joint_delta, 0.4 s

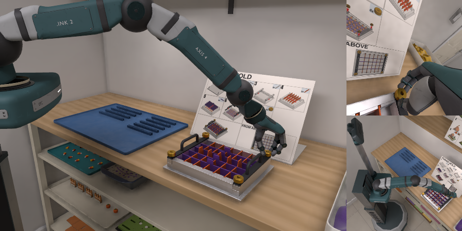R joints -4 72 61 9 9, 793 77 914, 1 9 -100, 100 -4 1, 16, tips 7 32 122, 24 62 125, 6 64 124. Torso joints 780. Base. Camera 437 -696 1309, 6 94 -33, 100 -7 0

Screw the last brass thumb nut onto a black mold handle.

R500500499501496506t501496500i500503500m500503500 B500500500
